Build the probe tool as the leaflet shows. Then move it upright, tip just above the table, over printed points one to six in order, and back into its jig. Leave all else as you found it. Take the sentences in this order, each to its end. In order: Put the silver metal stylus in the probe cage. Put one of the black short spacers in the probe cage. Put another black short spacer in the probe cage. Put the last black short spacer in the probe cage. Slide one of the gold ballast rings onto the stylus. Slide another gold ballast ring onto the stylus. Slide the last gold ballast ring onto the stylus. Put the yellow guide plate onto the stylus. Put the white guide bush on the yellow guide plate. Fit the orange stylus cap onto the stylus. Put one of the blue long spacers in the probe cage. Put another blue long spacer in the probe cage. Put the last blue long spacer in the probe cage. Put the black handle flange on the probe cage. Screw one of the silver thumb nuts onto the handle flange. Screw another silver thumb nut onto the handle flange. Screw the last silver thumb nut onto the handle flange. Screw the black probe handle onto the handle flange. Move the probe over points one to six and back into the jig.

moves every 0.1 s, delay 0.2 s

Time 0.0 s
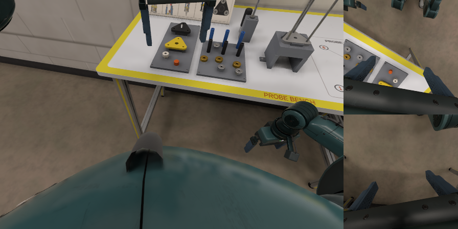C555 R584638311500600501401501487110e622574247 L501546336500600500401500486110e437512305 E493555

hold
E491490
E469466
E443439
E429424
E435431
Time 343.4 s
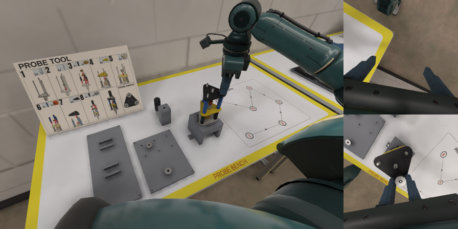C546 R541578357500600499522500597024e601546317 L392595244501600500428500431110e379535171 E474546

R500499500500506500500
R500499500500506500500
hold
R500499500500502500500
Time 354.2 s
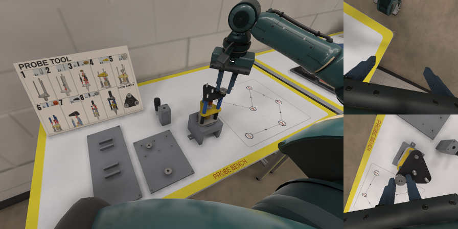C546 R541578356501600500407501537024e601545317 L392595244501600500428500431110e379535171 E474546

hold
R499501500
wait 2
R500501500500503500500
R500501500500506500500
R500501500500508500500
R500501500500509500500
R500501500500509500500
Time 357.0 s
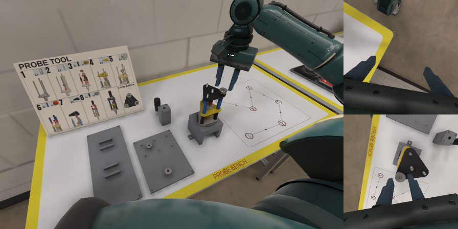C546 R541573356501600501415500553032e600545318 L392595244501600500428500431110e379535171 E474546

R500497500
hold
hold
hold
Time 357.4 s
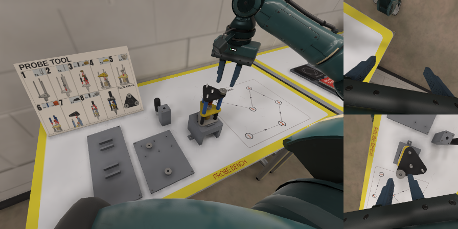C546 R541570356501600500415500553032e600543318 L392596244501600500428500431110e379535171 E474546

Re503493499
Re505487498 Le500500500
Re505485497
Re504484497
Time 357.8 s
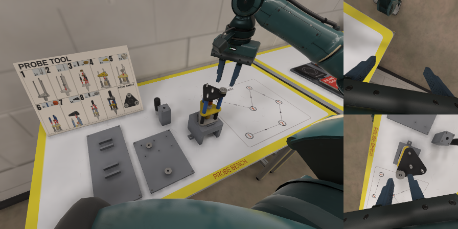C546 R541570356501600500415501552032e600541318 L392595244501600500428500431110e379535171 E474546

Re504486497 Le500501500
Re503486497
Re503487497 Le500503500
Re502486497
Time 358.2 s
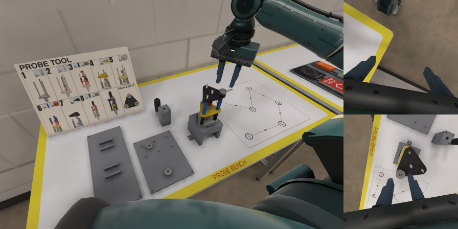C546 R541571356501600500415501553032e602535317 L392596244501600500428500431110e379535171 E474546

Re502488497
Re501487497
Re501487497 Le500500500
Re501488498
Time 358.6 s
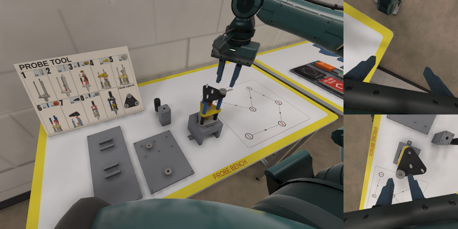C546 R541570356501600500415501553032e603530316 L392596244501600500428500431110e379536171 E474546

Re500486498 Le500497500
Re500487497
Re500487497
Re499485497
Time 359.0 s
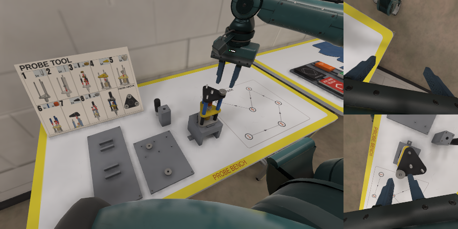C546 R541571356501600500415501553032e603525315 L392597244501600500428500431110e379536171 E474546

Re499484497
Re498484496
Re497482496
hold
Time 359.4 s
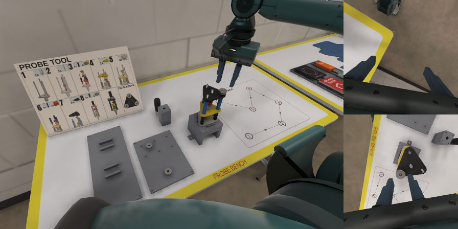C546 R541571356501600500415500553032e603519313 L392596244501600500428500431110e379536171 E474546

hold
hold
R498500497500498500512
R494500494500497500500
